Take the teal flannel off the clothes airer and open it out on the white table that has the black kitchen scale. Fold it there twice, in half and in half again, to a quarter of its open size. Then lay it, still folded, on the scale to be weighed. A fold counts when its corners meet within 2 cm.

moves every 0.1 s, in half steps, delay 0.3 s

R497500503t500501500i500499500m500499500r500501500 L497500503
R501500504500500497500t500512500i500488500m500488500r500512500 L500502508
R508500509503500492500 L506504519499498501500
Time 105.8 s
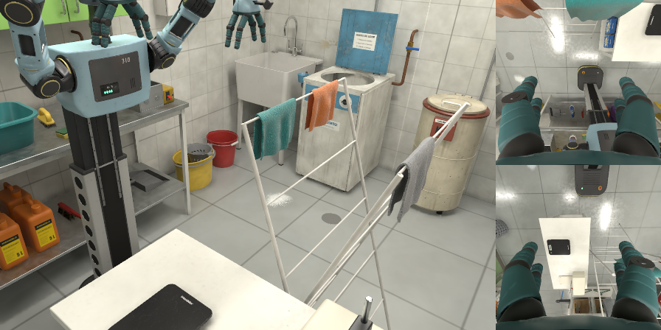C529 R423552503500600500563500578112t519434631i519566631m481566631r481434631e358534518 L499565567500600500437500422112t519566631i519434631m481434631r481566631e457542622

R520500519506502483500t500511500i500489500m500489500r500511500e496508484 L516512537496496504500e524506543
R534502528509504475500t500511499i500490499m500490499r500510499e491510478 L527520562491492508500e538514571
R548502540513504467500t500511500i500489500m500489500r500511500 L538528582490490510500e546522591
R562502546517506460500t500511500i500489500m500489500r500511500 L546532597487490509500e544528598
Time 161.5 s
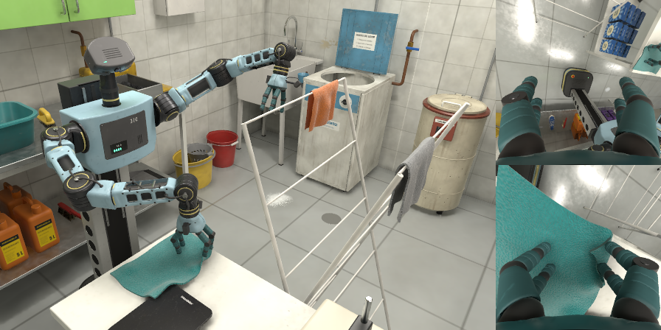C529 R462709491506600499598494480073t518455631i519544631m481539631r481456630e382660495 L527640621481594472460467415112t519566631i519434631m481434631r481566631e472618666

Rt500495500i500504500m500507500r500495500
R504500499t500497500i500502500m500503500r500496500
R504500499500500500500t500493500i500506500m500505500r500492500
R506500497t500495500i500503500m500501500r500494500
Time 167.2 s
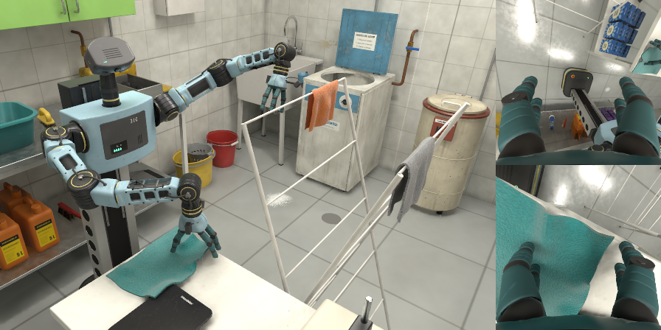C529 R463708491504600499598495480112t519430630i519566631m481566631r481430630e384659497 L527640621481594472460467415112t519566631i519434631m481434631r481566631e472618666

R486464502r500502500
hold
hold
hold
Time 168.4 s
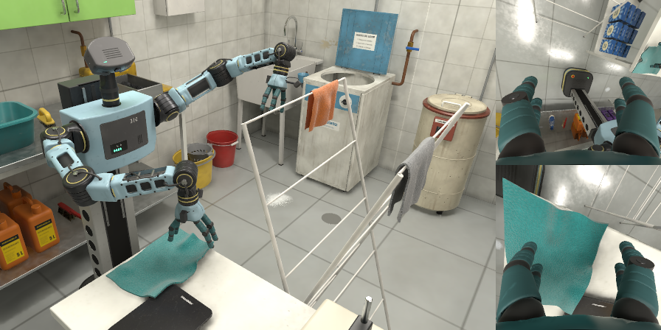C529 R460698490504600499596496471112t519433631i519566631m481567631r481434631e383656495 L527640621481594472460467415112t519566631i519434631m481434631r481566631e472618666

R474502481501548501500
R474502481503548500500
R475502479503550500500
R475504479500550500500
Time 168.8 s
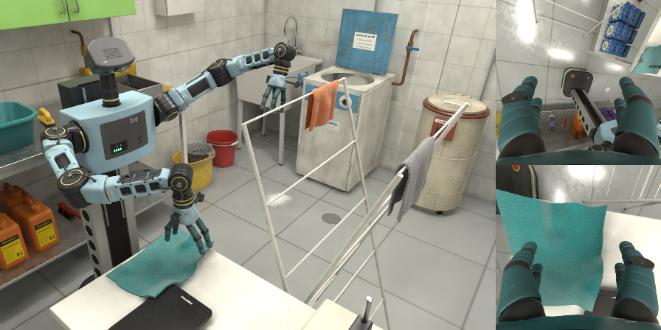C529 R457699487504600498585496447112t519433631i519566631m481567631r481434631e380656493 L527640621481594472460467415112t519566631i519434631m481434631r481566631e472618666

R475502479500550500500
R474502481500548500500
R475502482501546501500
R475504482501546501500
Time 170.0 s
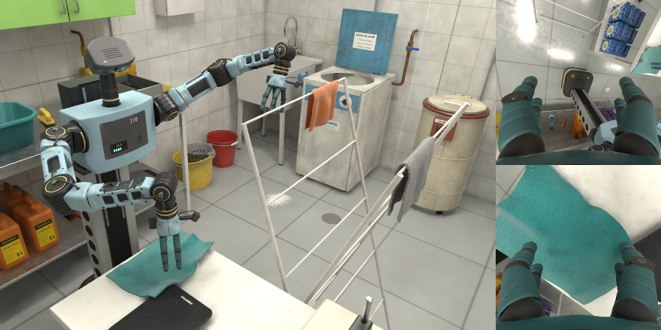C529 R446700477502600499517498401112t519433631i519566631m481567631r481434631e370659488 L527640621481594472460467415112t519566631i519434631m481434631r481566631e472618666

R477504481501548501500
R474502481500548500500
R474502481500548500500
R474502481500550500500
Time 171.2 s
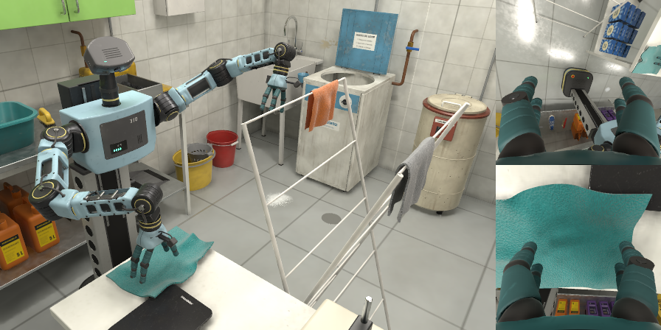C529 R436705468500600500443500418112t519433631i519566631m481567631r481434631e362662486 L527640621481594472460467415112t519566631i519434631m481434631r481566631e472618666

R488514508500506500500e489500497
R480504516500510500500
R472500520500514500500
R471500522500514500500t499501500
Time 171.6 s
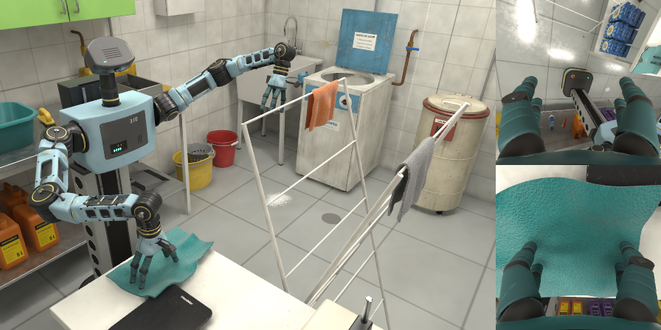C529 R435709468500600500442500419112t519433631i519566631m481567631r481434631e361664486 L527640621481594472460467415112t519566631i519434631m481434631r481566631e472618666

R475498517500512500500
R484486512
R493470510t500506500i500493500m500494500r500507500
R506452516499502501500t500513500i500488500m500487500r500513500
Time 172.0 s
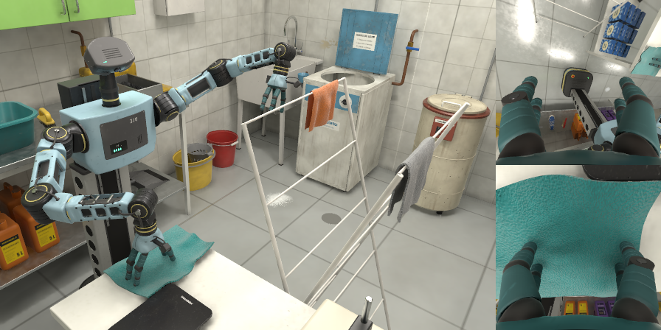C529 R431710471500600499435499424112t519434631i519567631m481567631r481434631e356664484 L527640621481594472460467415112t519566631i519434631m481434631r481566631e472618666

R519444529497500503500t500512500i500489500r500512500
R542448557493498507500t500512500i500489500m500489500r500512500
R559456582490496510500t500512500i500489500m500489500r500512500e581474520
R573464599487496512500t500512500i500489500m500489500r500512500e594456528
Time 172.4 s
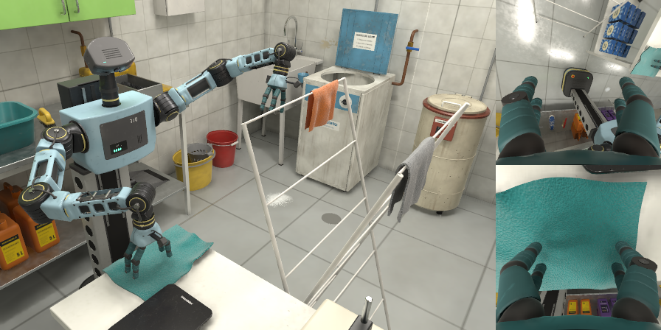C529 R431703474500600499434499425095t518445631i519557631m481556632r481445631e357663484 L527640621481594472460467415112t519566631i519434631m481434631r481566631e472618666

R575468602487496512500t500512500i500489500m500489500r500512500e601442535
R577470603485496511500t500512500i500489500m500489500r500512500e602436545
R573472599485496511500t500512500i500489500m500489500r500512500e600440555
R561478583488498508500t500512500i500489500m500489500r500512500e586448557
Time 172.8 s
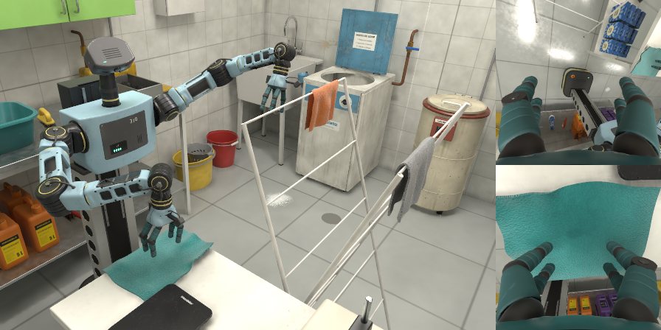C529 R441698486494600493436491424072t518458631i519546632m481546632r481456631e367659487 L527640621481594472460467415112t519566631i519434631m481434631r481566631e472618666

R543482561491498505500t500505500i500489500m500489500r500510500e562464546
R524490535t500504500i500490500m500490500r500505500e534482528
Rt500502500i500494500m500494500r500504500
R500498503500500500500t500505499i500494499m500494499r500506499
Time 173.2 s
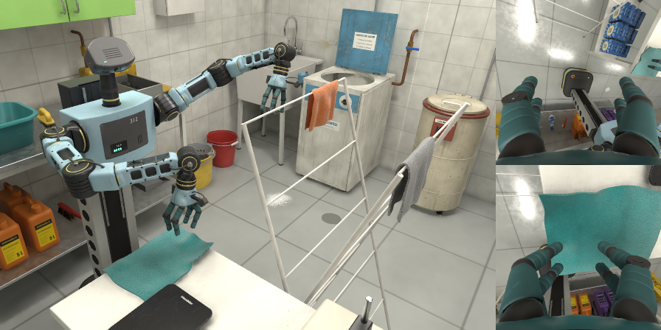C529 R453693501488598485438481424046t518472631i519534632m481534632r481469631e383649495 L527640621481594472460467415112t519566631i519434631m481434631r481566631e472618666

Rt500513496i500482494m500482494r500520494
R497498500t501500500i500499500m500499500r500501500
Rt500496501r500496501
R500504503496500501500
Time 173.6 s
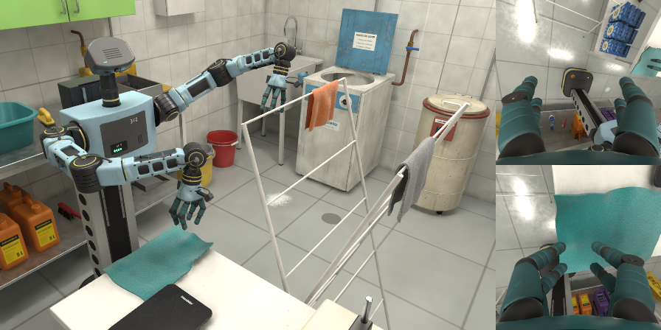C529 R455693504487598484439479424033t518476631i519525631m481525631r481476631e387647498 L527640621481594472460467415112t519566631i519434631m481434631r481566631e472618666

R503518506491500505500
R505536512484500512500
R511552517475500520500
R515564522471500524500
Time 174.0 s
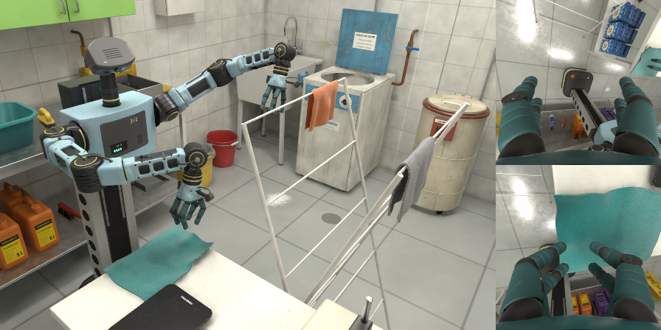C529 R455693505486598483439478424033t519475631i519524631m481524631r481476631e387647498 L527640621481594472460467415112t519566631i519434631m481434631r481566631e472618666

R516572523468500524500
R512570519472500520500
R507562513481498512500
R501548507
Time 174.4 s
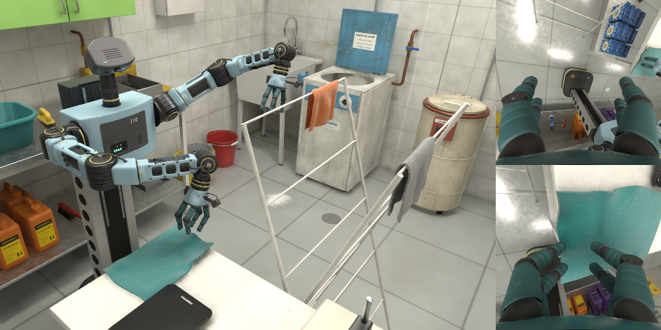C529 R457701507475592471442461428034t518475631i519525631m481525631r481475631e394649505 L527640621481594472460467415112t519566631i519434631m481434631r481566631e472618666

R500534506
R504520510
R509510516
R513502520500500500500
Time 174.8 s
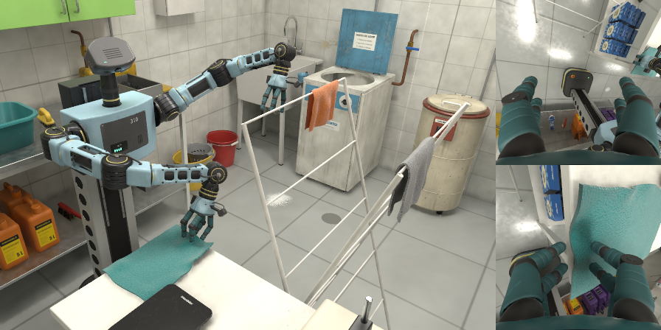C529 R459711509468587461446450432034t518475631i519525631m481525631r481475631e401654515 L527640621481594472460467415112t519566631i519434631m481434631r481566631e472618666

R513502520i500499499m500499499
R508500514i500498499m500498499
hold
Ri500497499m500497499
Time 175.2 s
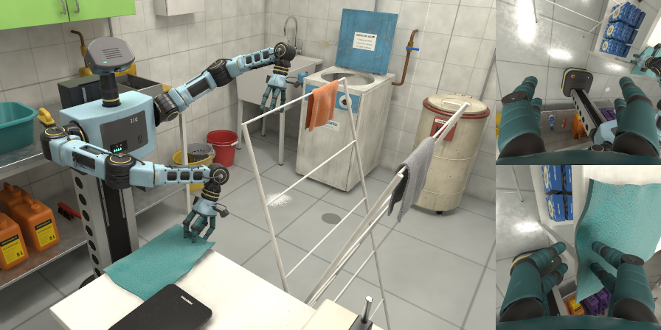C529 R461713511468587461446450433036t518475631i519527632m481527632r481475631e403656519 L527640621481594472460467415112t519566631i519434631m481434631r481566631e472618666

R497500500
Rt500505500i500495500m500495500r500505500
hold
R497498500t500505500
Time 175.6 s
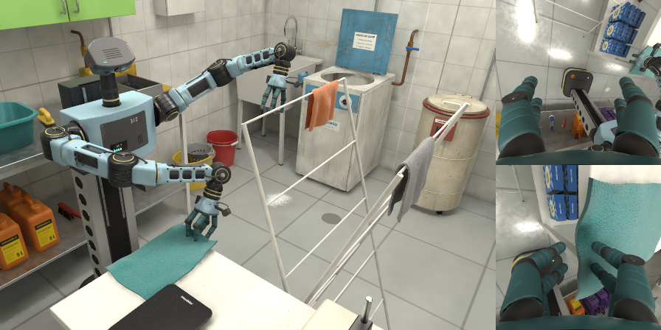C529 R462713513468586461446450432035t518475631i519526631m481526631r481475631e404656521 L527640621481594472460467415112t519566631i519434631m481434631r481566631e472618666

Ri500495500m500495500
Ri500497499m500497499r500502499
Rt500505498i500490497m500490497r500509497
Rt500503500i500494500m500494500r500503500
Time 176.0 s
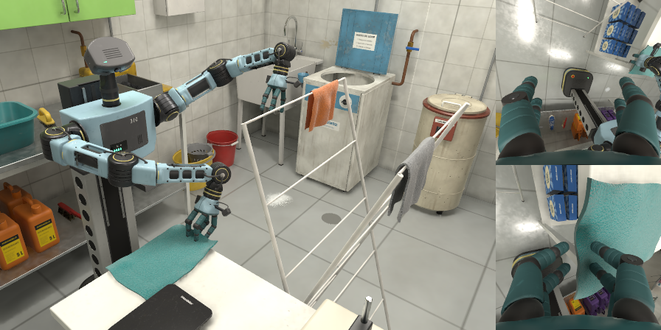C529 R462713513468586461446450433029t518480631i519525631m481525631r481480631e404656521 L527640621481594472460467415112t519566631i519434631m481434631r481566631e472618666

R496500498
R494498497t500503501i500497500r500502501
R493498495i500495500m500495500
R492498494t500505500i500494500m500494500r500504500
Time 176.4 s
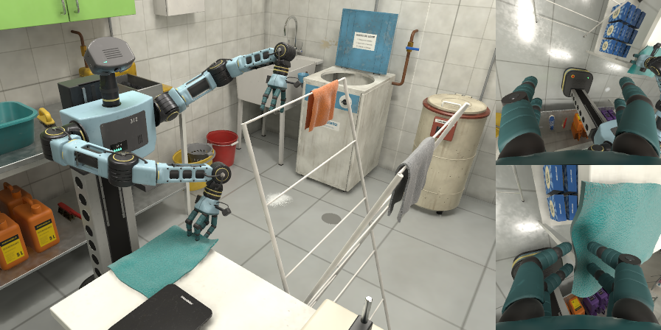C529 R462713513468586461446450433021t518483630i519520631m481521631r481484630e404656521 L527640621481594472460467415112t519566631i519434631m481434631r481566631e472618666

R492498494m500494499r500505500
R492498494t500505500i500494500m500493499
R490498493t500505500i500494499m500493499r500506499
R490496493t500505500i500494499m500497499r500507499
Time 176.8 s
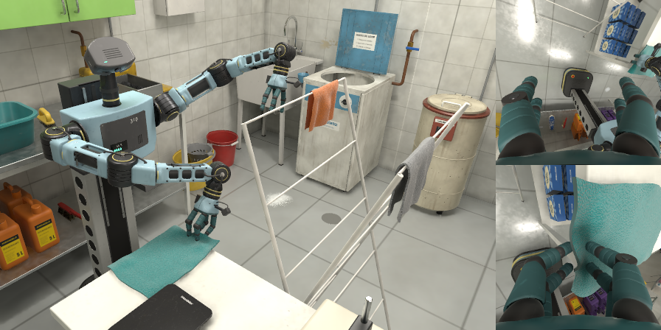C529 R461712512469586461446450433013t518488631i519517631m481519632r481484632e403655520 L527640621481594472460467415112t519566631i519434631m481434631r481566631e472618666

R490496493t500505500i500494500r500507499
R492496494t500505500i500495500m500499499r500506499
R492496494t500505500i500495500r500505500e499492496
R492496494t500502499r500505500
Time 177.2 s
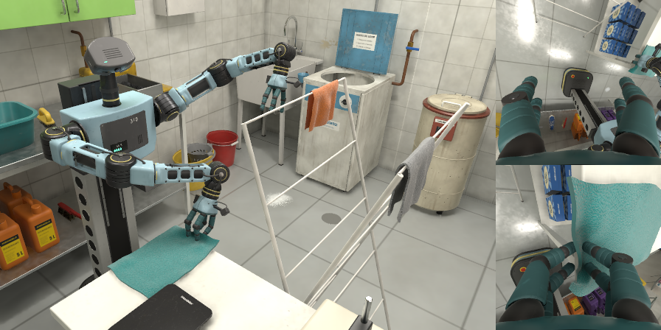C529 R461712511469586461446450433003t518493631i519512631m481516632r481488631e403655519 L527640621481594472460467415112t519566631i519434631m481434631r481566631e472618666

Ri500497499r500505500
Rr500505500
R496500498r500505500
Rt500507497i500490496m500493498r500506497
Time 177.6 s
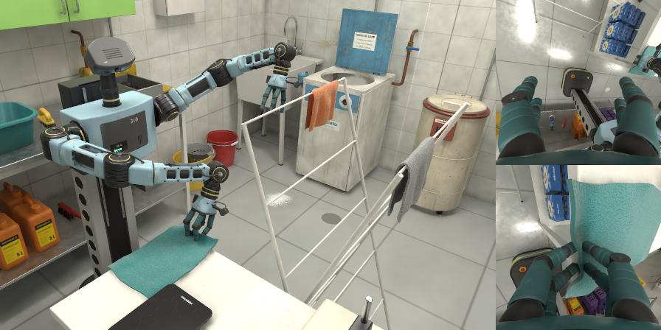C529 R460711510469587461446450432003t518493632i519512632m481516631r481495631e402654517 L527640621481594472460467415112t519566631i519434631m481434631r481566631e472618666

Rt500512494i500482492m500485494r500512492
Rt500515492i500477489m500480491r500517489
hold
hold
R496492498503500497500
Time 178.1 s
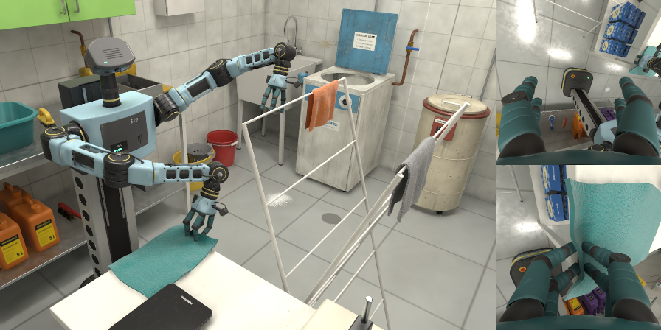C529 R460711510469587461446450432001t518493632i519511632m481514630r481497631e402654517 L527640621481594472460467415112t519566631i519434631m481434631r481566631e472618666

R494484497507500493500
R490468493513500488500
R488456490520500484500
R484440485526500478500
R481432479531500477500
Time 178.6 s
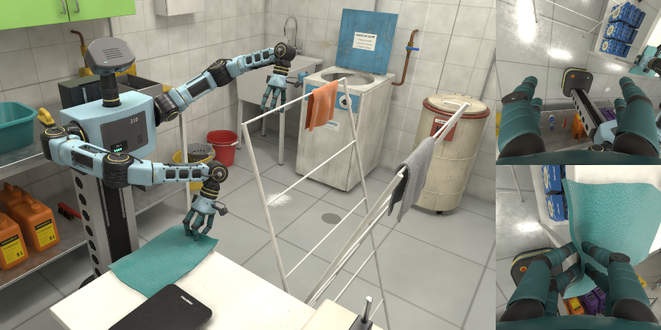C529 R460710510470587462445451432001t518494631i519511632m481513630r481498630e401653516 L527640621481594472460467415112t519566631i519434631m481434631r481566631e472618666

R474424472531500477500
R466420463529500478500
R457420450523502481500m500484493e430472439
R447424440519502485500e430472445
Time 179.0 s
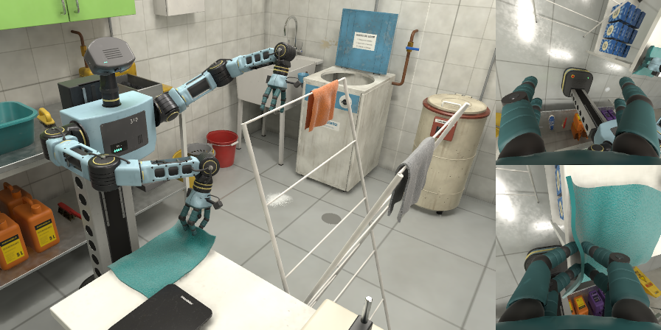C529 R458702508480594474441467426000t518494631i519510632m481512630r481498630e394650505 L527640621481594472460467415112t519566631i519434631m481434631r481566631e472618666

R440436433e430464453
R438448427507500496500e434468461
R436464425e436478466
R435480424e443488471
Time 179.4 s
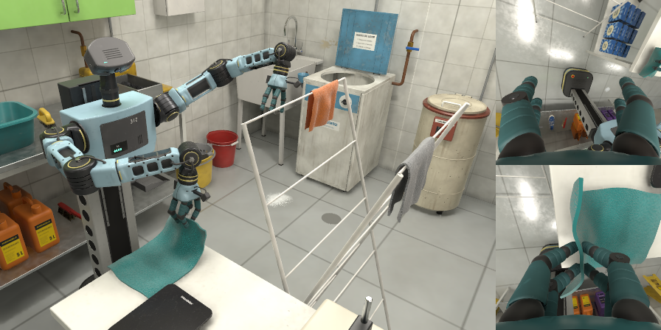C529 R451688500492599489438486423000t518494631i519510632m481512630r481498630e379645492 L527640621481594472460467415112t519566631i519434631m481434631r481566631e472618666

R435500424
R435518421
R439532428
R447540437503500500500
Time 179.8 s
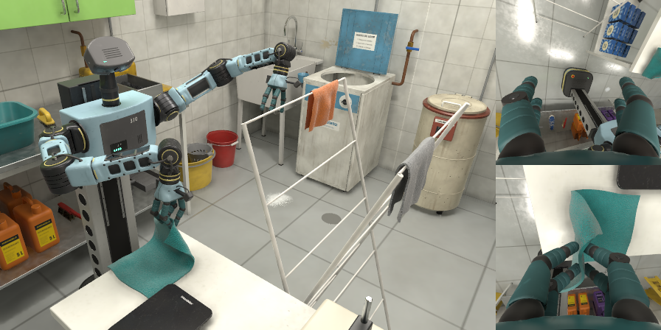C529 R443682489493599491438488423000t518494631i519510632m481512630r481498630e371642488 L527640621481594472460467415112t519566631i519434631m481434631r481566631e472618666

R461534455
R473524471
R484512485
R492506494
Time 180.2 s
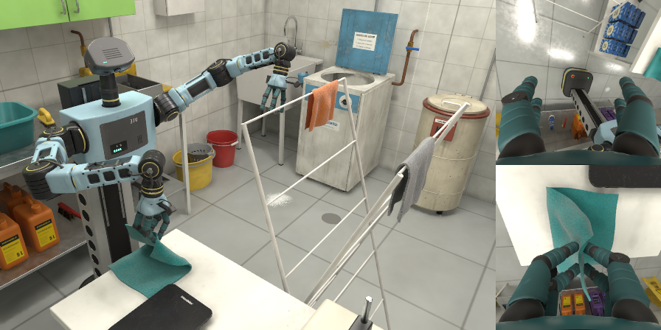C529 R432687476493599492438489423000t518494631i519510632m481512630r481498630e359645484 L527640621481594472460467415112t519566631i519434631m481434631r481566631e472618666

hold
hold
hold
hold
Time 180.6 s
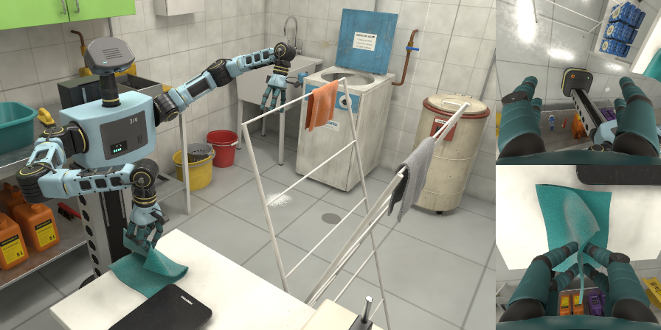C529 R430690473493599492438489422000t518494631i519510632m481512630r481498630e357646483 L527640621481594472460467415112t519566631i519434631m481434631r481566631e472618666

hold
hold
hold
hold
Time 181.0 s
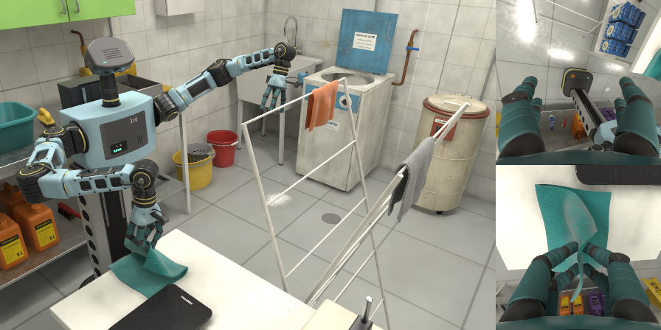C529 R430690473493599492438489422000t518494631i519510632m481512630r481498630e358646483 L527640621481594472460467415112t519566631i519434631m481434631r481566631e472618666

hold
hold
R493506495500500497500
R488514490
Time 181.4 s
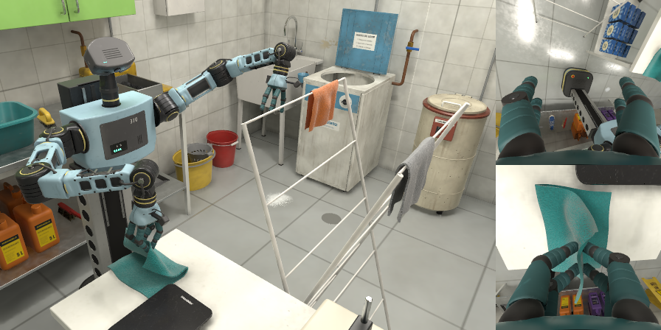C529 R430690473493599492438489422000t518494631i519510632m481512630r481498630e358646483 L527640621481594472460467415112t519566631i519434631m481434631r481566631e472618666

R477528478504500496500
R470540471504500496500
R466550463506500495500
R466554463504500496500
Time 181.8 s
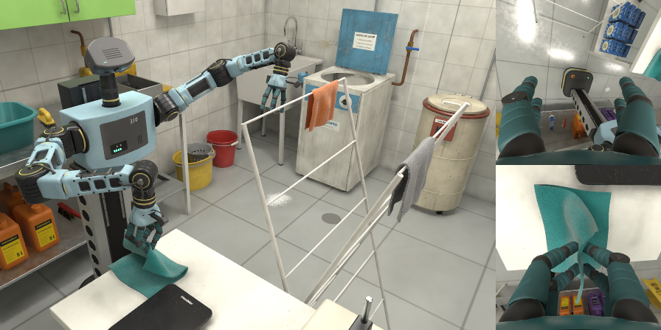C529 R429691472494599492438490422000t518494631i519510632m481512630r481498630e356647483 L527640621481594472460467415112t519566631i519434631m481434631r481566631e472618666

R469554466
R474550472501500499500e482512498
R482538481501500499500
R486528488
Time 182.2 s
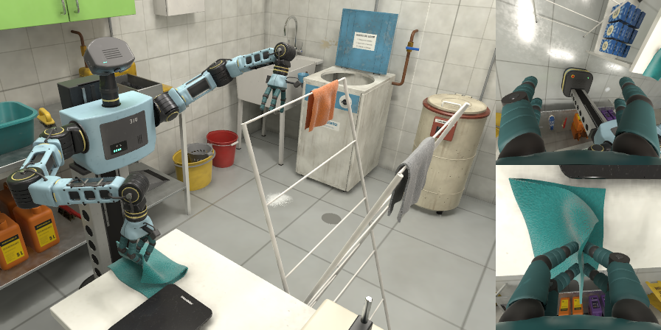C529 R424700466496600495437494422000t519494631i519510632m481512630r481498630e350651482 L527640621481594472460467415112t519566631i519434631m481434631r481566631e472618666

R492516494
hold
hold
hold
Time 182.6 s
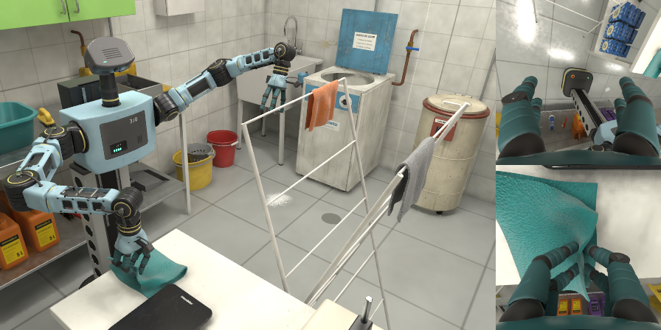C529 R421706463497600496437495422000t519494631i519510632m481512630r481498630e348652482 L527640621481594472460467415112t519566631i519434631m481434631r481566631e472618666

R500496503497498503500
R501492504493498504500
R505484512487494509500
R508478517483492513500
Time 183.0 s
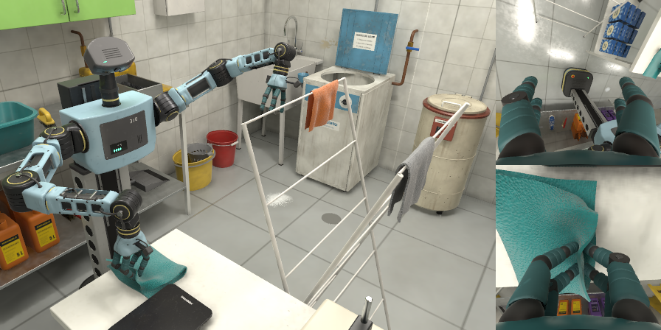C529 R421707463496600496437494422000t519494631i519510632m481512630r481498630e348652481 L527640621481594472460467415112t519566631i519434631m481434631r481566631e472618666

R513472523475488517500
R516468526472488520500
R517466528472488520500
R517468528475490517500
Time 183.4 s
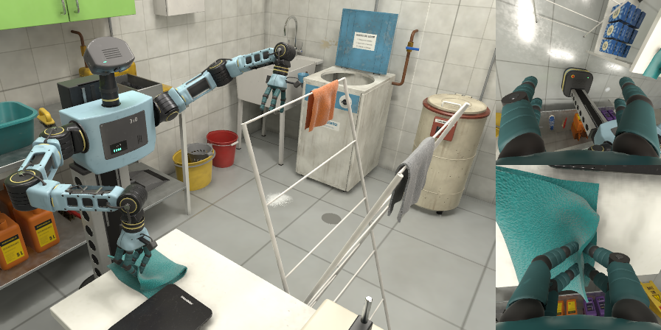C529 R422704465490599487441483421000t519494631i519510632m481512630r481498630e351650482 L527640621481594472460467415112t519566631i519434631m481434631r481566631e472618666

R513474523481492512500
R509482516487494509500
hold
R500496503497498503500
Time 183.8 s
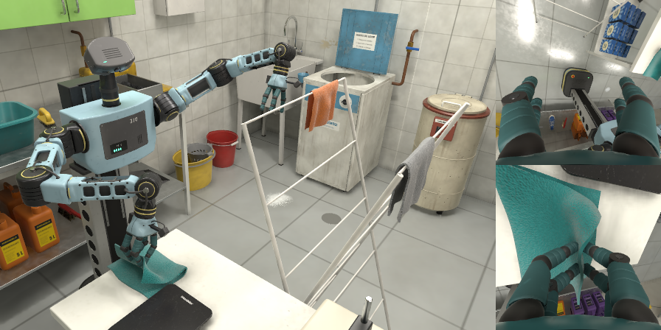C529 R425699468482595473448467421000t519494631i519510632m481512630r481498630e357648483 L527640621481594472460467415112t519566631i519434631m481434631r481566631e472618666

hold
hold
hold
hold
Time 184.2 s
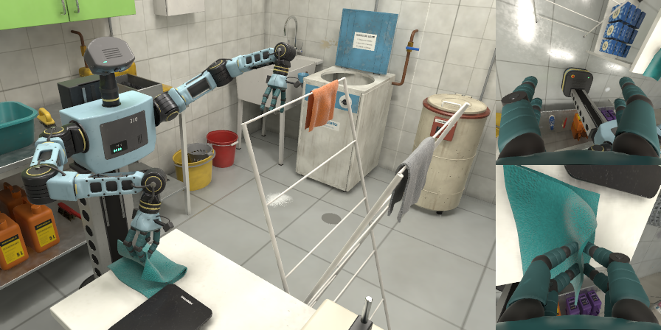C529 R426697470480593468451463421000t519494631i519510632m481512630r481498630e360647484 L527640621481594472460467415112t519566631i519434631m481434631r481566631e472618666

hold
hold
hold
hold
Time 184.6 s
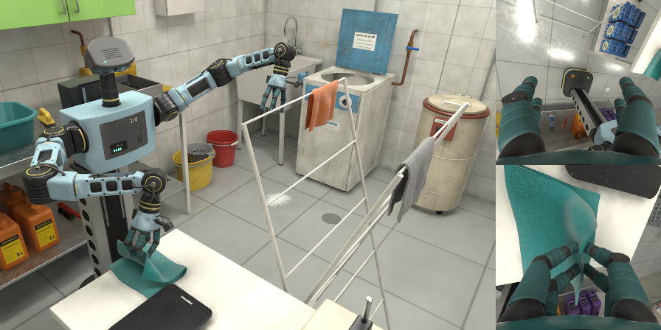C529 R426697470480593468451463421000t519494631i519510632m481512630r481498630e360647484 L527640621481594472460467415112t519566631i519434631m481434631r481566631e472618666

R500496503496500501500
R503492506491500505500
R508488512481502512500e536480513
R511482517474502516500e550466519
R515478522465504521500e565452529
R517474525462504524500e574450538
R517474525462504524500e576454544
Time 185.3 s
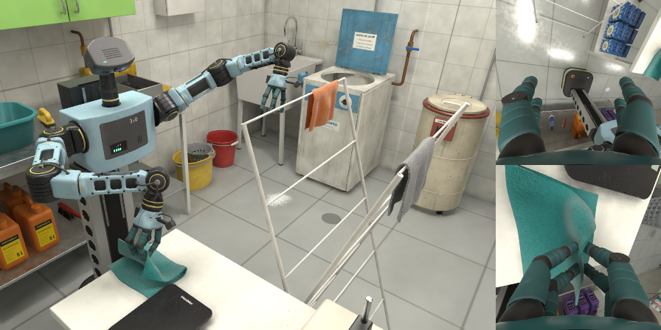C529 R427696471476590463452456424000t519494631i519510632m481512630r481498630e362646484 L527640621481594472460467415112t519566631i519434631m481434631r481566631e472618666

R516476520465502521500i500478489e569460545
R512482516472502517500e556470540
R507486510480502513500e541478533
R501492507
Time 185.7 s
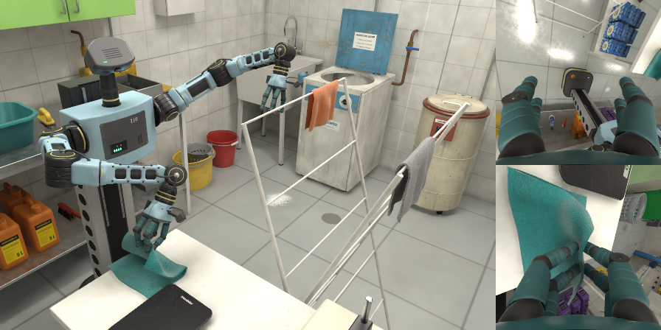C529 R430692474464576446458435436000t519494631i519511632m481512630r481498630e373639490 L527640621481594472460467415112t519566631i519434631m481434631r481566631e472618666

hold
hold
hold
R497500497502500496500
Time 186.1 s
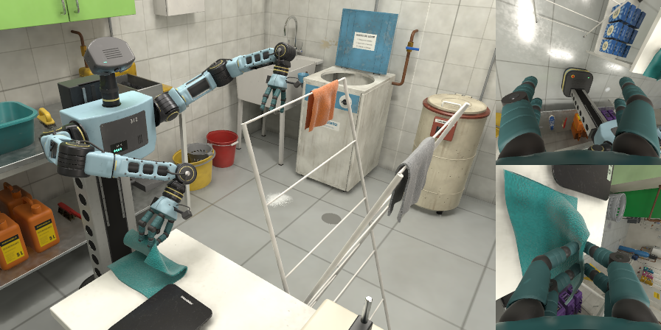C529 R431690476459567438463426444000t519494631i519511632m481512630r481498630e381634495 L527640621481594472460467415112t519566631i519434631m481434631r481566631e472618666

R496500493505500490500e487486495
R493502487511500482500e475480488
R492502483517502474500e458482479
R491504478521502467500e445492470
R491504476524502464500e436498466
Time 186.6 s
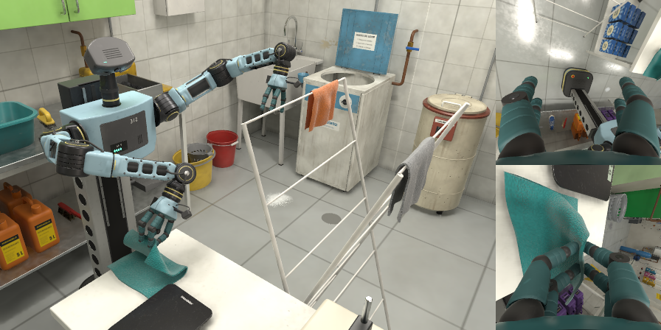C529 R431690475460569439461428443000t519494631i519511632m481512630r481498630e380634495 L527640621481594472460467415112t519566631i519434631m481434631r481566631e472618666

R490506474524502461500
R490506474524502461500
R490506474524502461500
R490508474525502463500
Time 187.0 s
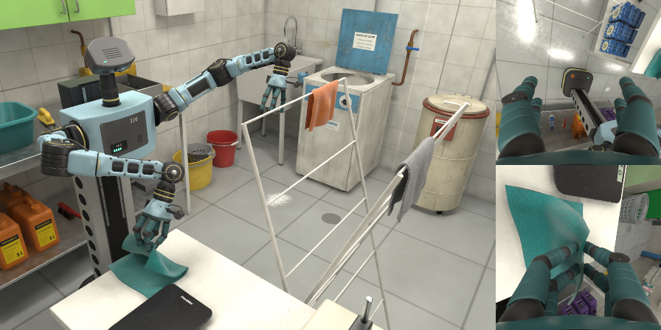C529 R431691472476583450447445435000t518494631i519511632m481512630r481498630e369631489 L527640621481594472460467415112t519566631i519434631m481434631r481566631e472618666

R488514473525498463500
R488518473525496463500
R487522471525492463500
R487524471525490466500
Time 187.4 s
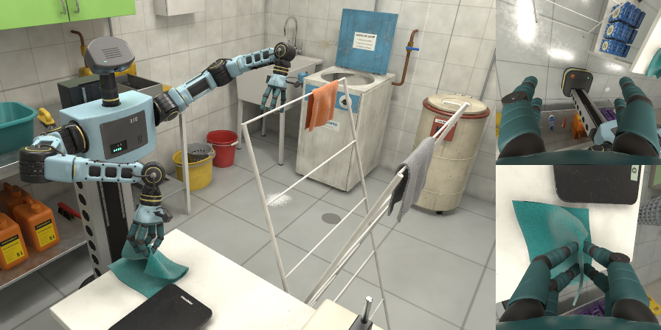C529 R430693468492592461438465430000t518494631i519510632m481512630r481499630e360633485 L527640621481594472460467415112t519566631i519434631m481434631r481566631e472618666

R488526473524490467500r500515491
R490526474522490468500
R491520478518492472500
R491514484514494479500
